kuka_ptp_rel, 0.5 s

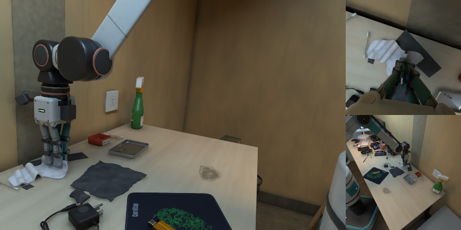R joints -39 59 140 0 90 -10, 577 443 33, 0 0 -100, 76 -66 0, 4. Torso joints 112. Camera -51 430 296, 88 -43 -21, -42 -90 10

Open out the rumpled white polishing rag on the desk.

PTP_REL {A1 0.02, A2 -3.69, A3 -3.48, A4 0.00, A5 -0.01, A6 -0.02}
GRIP(0.0)
